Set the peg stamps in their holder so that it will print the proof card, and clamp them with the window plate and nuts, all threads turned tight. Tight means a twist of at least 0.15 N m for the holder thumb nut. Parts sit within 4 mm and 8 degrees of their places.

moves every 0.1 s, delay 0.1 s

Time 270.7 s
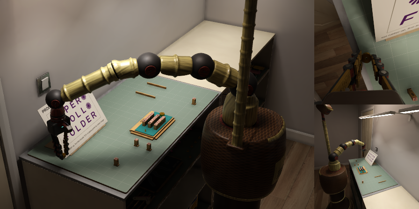C530 R395803674500600499571500571024e496702692

R540495525500462500500
R551496532500452500500
R557495535500447499500
R559497537500444499500
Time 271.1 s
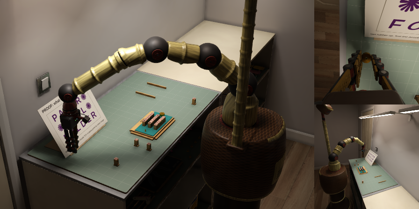C530 R409800683499600499528501596024e505684696

R558498537500443498500
R558498536501443498500
R557498536501444499500
R558498537500444499500
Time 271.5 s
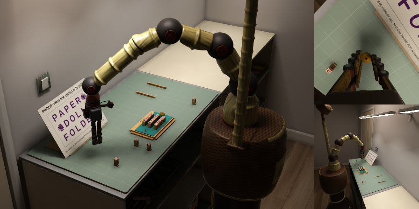C530 R433800698500600499451500587024e518668704

R558497537500443499500
R558497537500443499500
R558498536501443499500
R558498536501443499500
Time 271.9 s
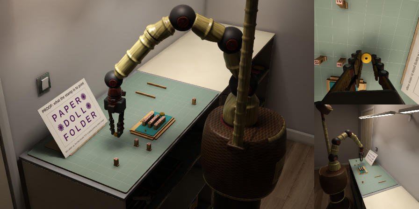C530 R456799712499600499404500527024e532657711

R556497536500444499500
R552497534500449499500
R545499530500455499500
R532503521501467499500
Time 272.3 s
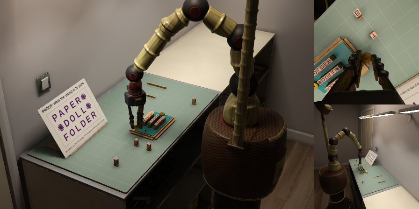C530 R478799727500600499412499452024e545650717

R520507512501480499500
R509510505501491499500
R503510502500497500500
R501506501
